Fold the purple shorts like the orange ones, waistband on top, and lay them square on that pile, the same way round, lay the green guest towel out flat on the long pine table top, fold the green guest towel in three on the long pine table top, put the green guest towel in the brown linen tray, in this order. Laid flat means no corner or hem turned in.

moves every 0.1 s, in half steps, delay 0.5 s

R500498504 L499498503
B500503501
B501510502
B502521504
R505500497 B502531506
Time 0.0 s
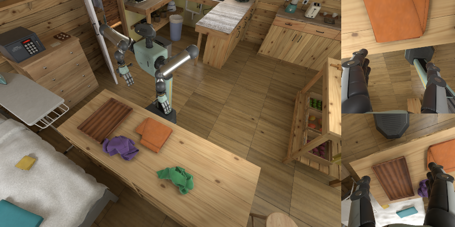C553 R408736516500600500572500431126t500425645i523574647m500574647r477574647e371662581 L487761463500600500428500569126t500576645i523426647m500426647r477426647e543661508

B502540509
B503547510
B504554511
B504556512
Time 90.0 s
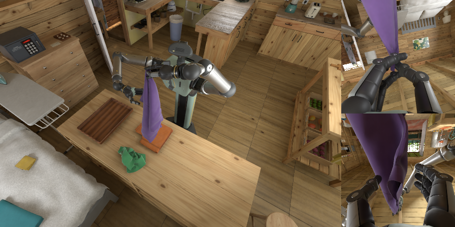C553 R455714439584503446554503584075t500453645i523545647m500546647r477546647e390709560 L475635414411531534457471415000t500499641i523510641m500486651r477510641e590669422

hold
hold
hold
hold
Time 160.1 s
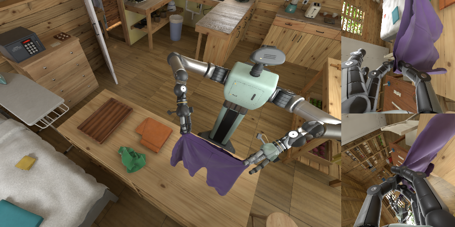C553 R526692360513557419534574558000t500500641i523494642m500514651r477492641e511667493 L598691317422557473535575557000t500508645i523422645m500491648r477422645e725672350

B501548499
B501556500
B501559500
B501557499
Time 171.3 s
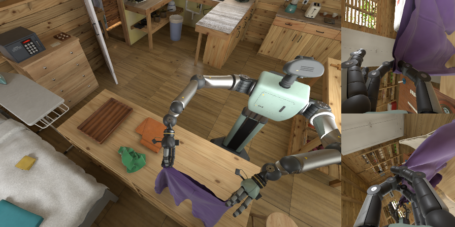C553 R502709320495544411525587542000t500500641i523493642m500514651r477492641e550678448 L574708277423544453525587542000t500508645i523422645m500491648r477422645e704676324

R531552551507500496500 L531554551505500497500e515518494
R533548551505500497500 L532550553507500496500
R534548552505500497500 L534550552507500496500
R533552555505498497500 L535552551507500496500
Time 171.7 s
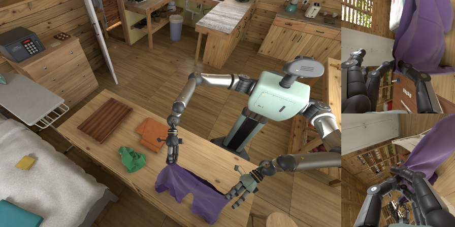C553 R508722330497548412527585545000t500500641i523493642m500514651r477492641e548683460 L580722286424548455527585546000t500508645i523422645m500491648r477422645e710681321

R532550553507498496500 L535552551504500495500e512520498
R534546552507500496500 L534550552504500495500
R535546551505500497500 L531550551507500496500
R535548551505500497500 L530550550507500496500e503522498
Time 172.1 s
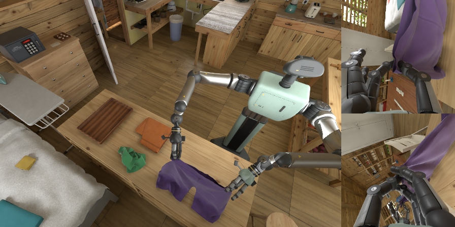C553 R514734340497552414530582549000t500500641i523493642m500514651r477492641e548687471 L586734297426552457529582549000t500508645i523422645m500491648r477422645e715684319

R535550551507500496500 L533552551504502495500
R535550551507498496500 L534552552502506495500
R534552550509498495500 L533552551502508495500e508520498
R534550550509500495500 L534550550501508493500
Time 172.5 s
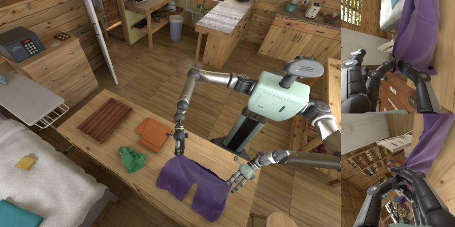C553 R521746352499556417532579553000t500500641i523493642m500514651r477492641e549691481 L593746308427555459531579553000t500508645i523422645m500491648r477422645e718689318

R533550551509500495500 L534548552502508492500
R531550551509500495500 L535550554501508493500e503520501
R532550553509500495500 L533550555501508493500
R530550554509500495500 L534550552501508493500
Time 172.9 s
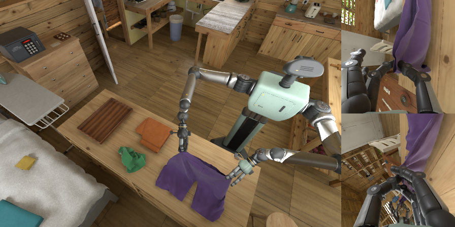C553 R528757363501560420534575556000t500500641i523493642m500514651r477492641e551694490 L599758319428559463535576554000t500508645i523422645m500491648r477422645e721695317

R530550554509500495500 L531550551502508495500e499524503
R532550553507498496500 L531550551501508493500
R532550553507498496500 L531548551501508493500
R531546551509500495500 L533548551501508493500e497524502
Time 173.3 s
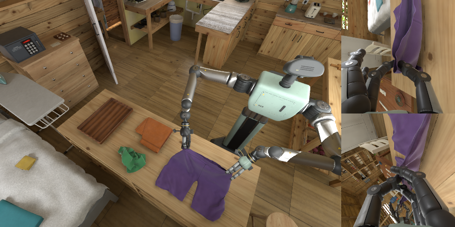C553 R534769373503565424537570561000t500500641i523493642m500514651r477492641e554696497 L606769331430563468542574552000t500508645i523422645m500491648r477422645e722698317

R531544551509500495500 L535546551502508495500
R532544553509500495500 L536548553501508493500
R532542553510500494500 L539548554498514497500e506522503
R530544554512500493500 L537546555495524503500
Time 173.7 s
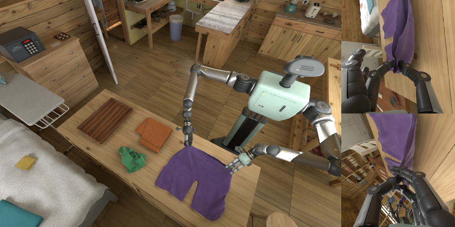C553 R541781385506569428539565565000t500500641i523493642m500514651r477492641e557697503 L612780342431567472549571550000t500508645i523422645m500491648r477422645e722704317

R532544553514500492500 L538542552493530504500
R533544555514500492500 L537544555491532505500e535542506
R535540554514500492500 L536544556492532507500e548564512
R536540556514500492500 L536544558492532507500e556572519
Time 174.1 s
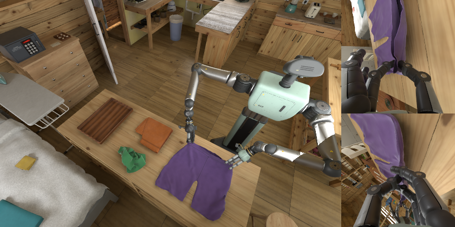C553 R547791397509573432541559569000t500500641i523493642m500514651r477492641e559698508 L619791353433570477556569547000t500508645i523422645m500491648r477422645e722710318

R536540556514500492500 L536544558492532507500e557570525
R533540555513500490500 L536544558492532507500e555564529
R531542556515500490500 L536546556492534507500e554562532
R531540551516500491500 L534544552491532509500
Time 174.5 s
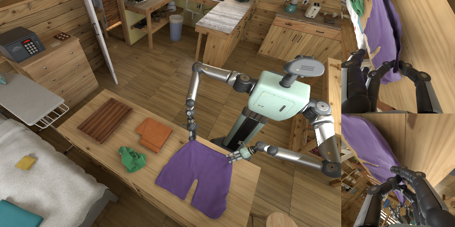C553 R554801408513579440545549575000t500500641i523493642m500514651r477492641e561698510 L627801365427568488563572530000t500508645i523422645m500491648r477422645e727716319

R533540551517498490500 L534544552491532512500e530538525
R531538547517498490500 L531542551491532512500e531536526
R524532539514500492500 L526536543494528510500
R519522531510500494500 L520524532495520507500
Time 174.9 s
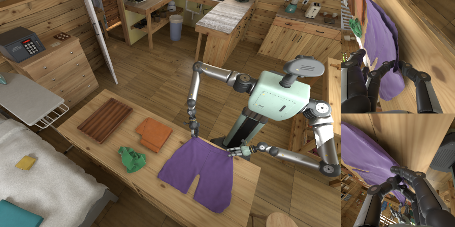C553 R561811420518583448548539579000t500500641i523493642m500514651r477492641e562698512 L634811378424564503564576510000t500508645i523422645m500491648r477422645e739731324

R512512518 L511512519497512504500
L505504509
L503500501
hold
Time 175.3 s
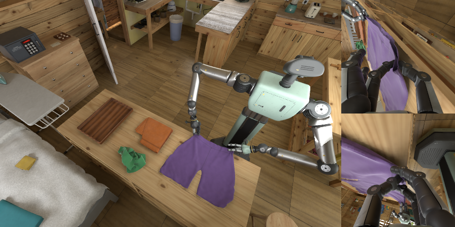C553 R568820431525588459550525583000t500501641i523493642m500514651r477492641e561699510 L641821389421559517558581491000t500508645i523422645m500491648r477422645e747741330

hold
hold
hold
R500498500
L503498501498502501500
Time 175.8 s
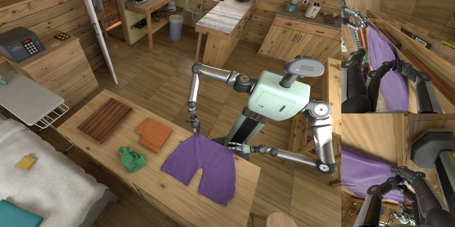C553 R569822434527588462550521584000t500501641i523493642m500514651r477492641e560699509 L642823393421557522555582485000t500508645i523422645m500491648r477422645e747743331

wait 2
Ri500508502r500507502
Ri500506500r500506500
Ri500509503r500508503
Ri500512505r500512505
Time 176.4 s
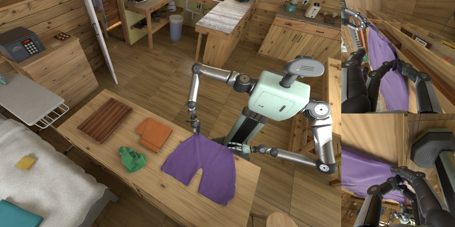C553 R569822434527588462550521584000t500501641i523493642m500514651r477492641e560699509 L642823393421557522555582484000t500508645i523422645m500491648r477422645e747743331

Ri500512505r500512505
Ri500512505r500513505
Ri500513504r500513504
Ri500513504r500513504
Ri500513504r500513503
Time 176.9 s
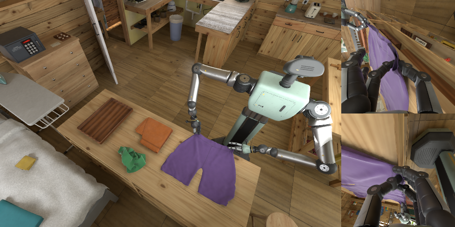C553 R569822434527588462550521584000t500501641i523498642m500514651r477498642e560699509 L642823393421557523555582484000t500508645i523422645m500491648r477422645e747743331

Ri500513503r500513503
Rt500512493i500513503r500514502
Ri500513502r500514502
Ri500514502r500514501
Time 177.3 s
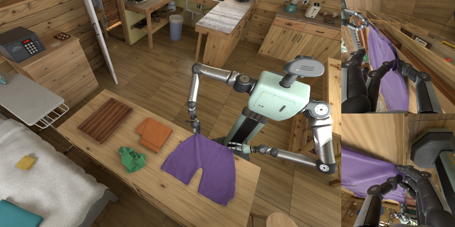C553 R569822434527588462550521584000t500501641i523507647m500514651r477511648e560699509 L642823393421557523555582484000t500508645i523422645m500491648r477422645e747743331

Ri500514501r500514500
Ri500514501r500514500
Ri500514500r500514499
Rt500509494i500514499m500479491r500514498
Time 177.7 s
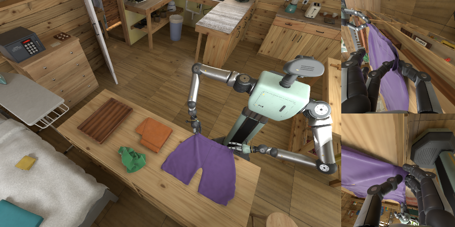C553 R569822434527588462550521584000t500501641i523521650m500514651r477525652e560699509 L642823393421557523555582484000t500508645i523422645m500491648r477422645e747743331

Rt500488502i500514499m500505499r500514498
Rt500486503i500514498r500514497
Rt500486504i500514498m500506499r500514497
Rt500485503i500514497m500506499r500514496
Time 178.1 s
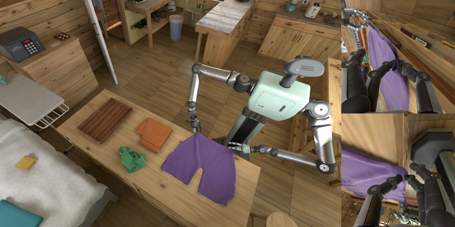C553 R569822434527588462550521584000t500501641i523537652m500514651r477541653e560699509 L642823393421557523555582484000t500508645i523422645m500491648r477422645e747743331

Rt500485503i500514497m500506499r500514496
Rt500485502i500514496m500505499r500513495
Rt500485501i500513495m500505498r500513494
Rt500486500i500513494m500505498r500513494
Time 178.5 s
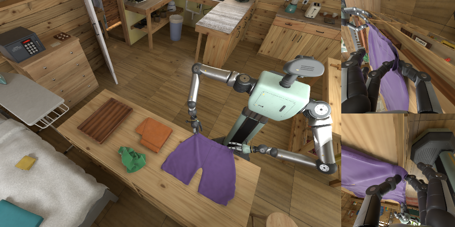C553 R569822434527588462550521584003t500495642i523553652m500516650r477558651e560699509 L642823393421557523555582484000t500508645i523422645m500491648r477422645e747743331

Rt500486500i500513494m500506499r500511495
Rt500486499i500513493m500508499r500508496
Ri500510494m500509500r500507496
Rt500493499i500508495m500509499
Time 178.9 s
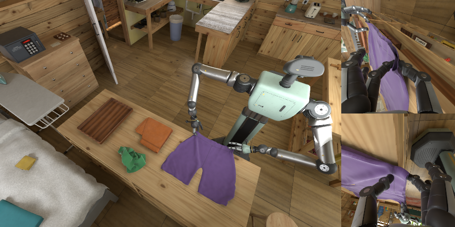C553 R569822434527588462550521584026t500479645i523570648m500523649r477574646e560699509 L642823393421557523555582484000t500508645i523422645m500491648r477422645e747743331

Rm500509499
Rr500502499
Rm500504500
hold
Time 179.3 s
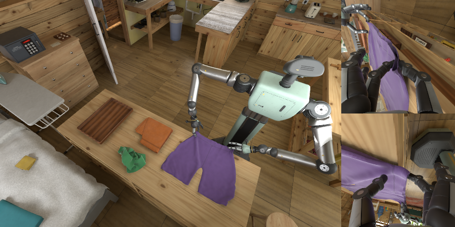C553 R569822434527588462550521584047t500464646i523585641m500529647r477587640e560699509 L642823393421557523555582484000t500508645i523422645m500491648r477422645e747743331

hold
R504490507
R508480514e507488517
R507466517501500502500
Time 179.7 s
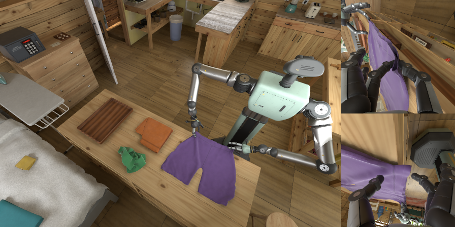C553 R569822434527588462550521584064t500458645i523592637m500539646r477592637e560699509 L642823393421557523555582484000t500508645i523422645m500491648r477422645e747743331

R506456515504502503500
R503448505505502504500
R501448497506500503500
R495446491507500505500
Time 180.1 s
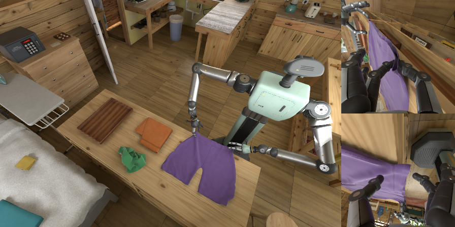C553 R569821435527588462550521584066t500458645i523593637m500541647r477593637e561699510 L642823393421557523555582484000t500508645i523422645m500491648r477422645e747743331

R491448489507502505500
R491460489505502504500
R494474490504500503500
R499486494
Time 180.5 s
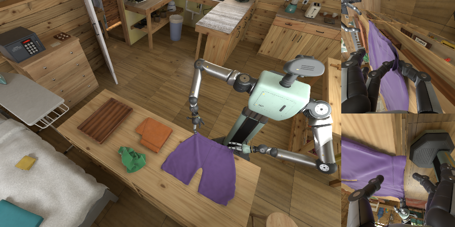C553 R570812437524590464550520584066t500458645i523593637m500541647r477593637e565696516 L643823393421557523555582484000t500508645i523422645m500491648r477422645e747742332

hold
hold
hold
Rt500505500i500510492m500495500r500510491
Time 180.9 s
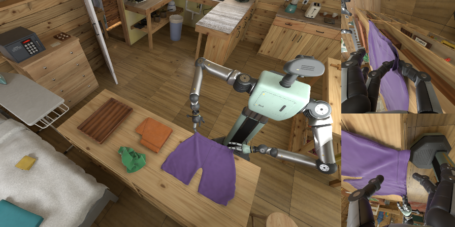C553 R568802435521592467551518584066t500458645i523593637m500541647r477593637e567694519 L642823393421557523555582484000t500508645i523422645m500491648r477422645e747742332

hold
Ri500509493r500510492
Ri500505496r500504497
Ri500502498
Rr500501500
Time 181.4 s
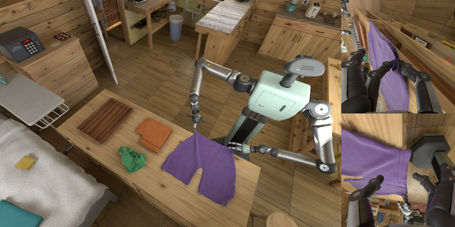C553 R567801434521592468550518585066t500458645i523593637m500541647r477593637e567694518 L642823393421557523555582484000t500508645i523422645m500491648r477422645e747742331

hold
hold
Rr500501499
hold
hold
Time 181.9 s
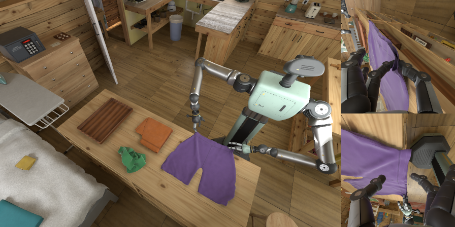C553 R567801434521592468550517585057t500462645i523603628m500536647r477603629e567694518 L642823393421557523555582484000t500508645i523422645m500491648r477422645e747742332

R503490485501506502500
R507480467501514502500
R510472444504522503500
R512466427505528502500
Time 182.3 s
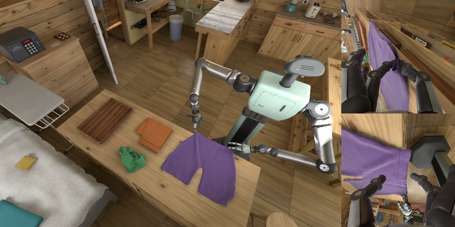C553 R567801434521592468550517585056t500462645i523603628m500536647r477603628e567694518 L642823393421557523555582484000t500508645i523422645m500491648r477422645e747742332

R512464415504530503500
R512466418504530503500
R513466417504532503500
R513468417506532503500
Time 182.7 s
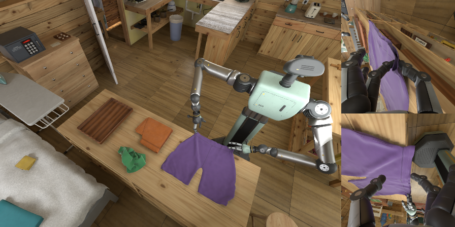C553 R568799429518593468556517581056t500462645i523603628m500536647r477605627e566694517 L642823393421557523555582484000t500508645i523422645m500491648r477422645e747742332

R514470419506532503500
R517472420504532503500
R522478419504532503500
R525484417506532503500
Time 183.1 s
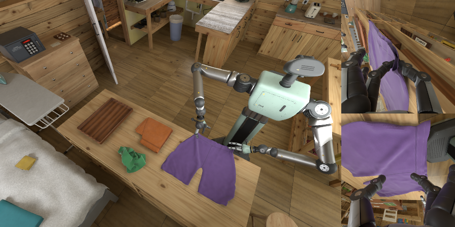C553 R569792411510594468573516567056t500462645i523603628m500536647r477605627e558696506 L642823393421557522555582484000t500508645i523422645m500491648r477422645e747742332

R526490415506534503500e489496364
R529492416504534503500
R529494416501532502500
R530496417497528499500
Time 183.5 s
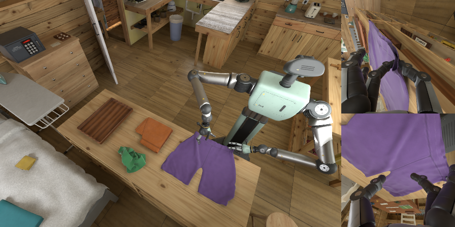C553 R572786393500595470586515548056t500462645i523603628m500536647r477605627e550698485 L642823393421557523555582484000t500508645i523422645m500491648r477422645e747742332

R533502420495524498500
R532506423494524497500 L501500502
R532506423494522497500
R532506423492522498500
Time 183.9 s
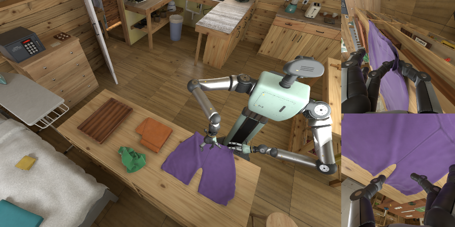C553 R577784375492596474595515526056t500462645i523603628m500536647r477605627e548698458 L642823393421557523555582484000t500508645i523422645m500491648r477422645e747743331

R534508422491522496500
R536510421491522496500e538508429
R537510422492522498500
R539512426492522498500
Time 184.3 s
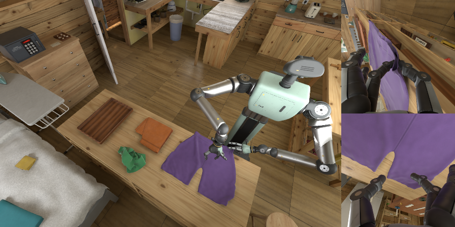C553 R583785357489596473599513507056t500462645i523603628m500536647r477605627e552699438 L642823393421557523555582484000t500508645i523422645m500491648r477422645e747743331

R542518427492522498500
R540518428492520498500
R541522429492520498500
R541524429492522498500
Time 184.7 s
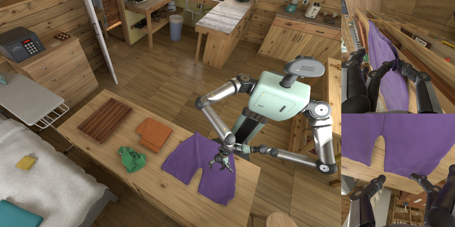C553 R590787339487594470599511490056t500462645i523603628m500536647r477605627e559702422 L642823392421557523555582484000t500508645i523422645m500491648r477422645e747743331

R540526432492520498500
R543530433491520496500
R545532434491520496500
R546532438492518498500
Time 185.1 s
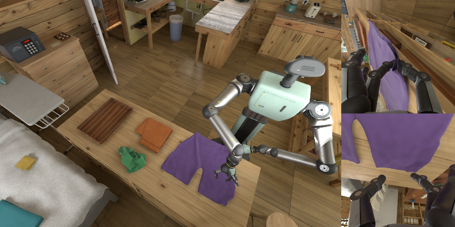C553 R598792322484593468596508473056t500462645i523603628m500536647r477605627e570705407 L643823392421557523555582484000t500508645i523422645m500491648r477422645e747742332

R536526453495514498500
R525520468495510498500
R512510484496506500500
R502502499
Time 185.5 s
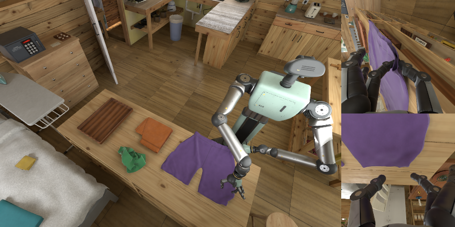C553 R607798306481592465591503458056t500462645i523603628m500536647r477605627e584711395 L643823392421557523555582484000t500508645i523422645m500491648r477422645e747742332

hold
hold
hold
hold
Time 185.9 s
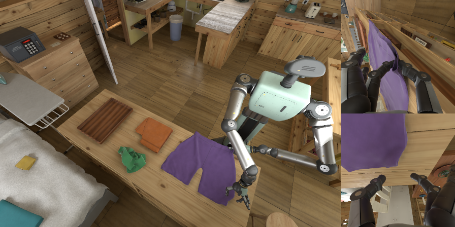C553 R614804296478591464586500449056t500462645i523603628m500536647r477605627e599715387 L643823392421557523555582484000t500508645i523422645m500491648r477422645e747742332

hold
R497498504
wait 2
R500498504
hold
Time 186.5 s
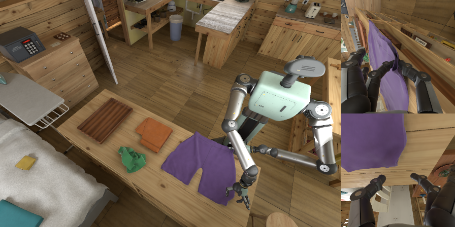C553 R614804296478591464586501449056t500462645i523603628m500536647r477605627e600716387 L643823392421557523555582484000t500508645i523422645m500491648r477422645e747742332

R504502507
R509508511502502499500
R513520516503504498500
R520532519503508496500
R521542521503508498500
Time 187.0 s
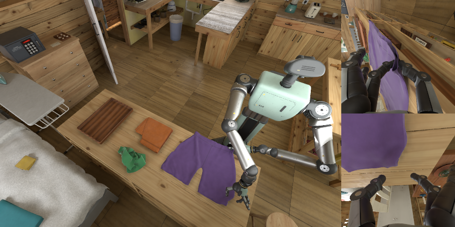C553 R614804296478591464586501449056t500462645i523603628m500536647r477605627e600716387 L643823392421557523555582484000t500508645i523422645m500491648r477422645e747742332

R517548518503508498500
R510548510503508498500
R500550504
R498544501
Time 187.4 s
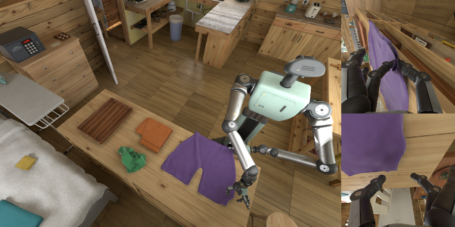C553 R616808298478591466585501447056t500462645i523603628m500536647r477605627e601717387 L643823392421557523555582484000t500508645i523422645m500491648r477422645e747742332

R496534500
R498520501
hold
hold
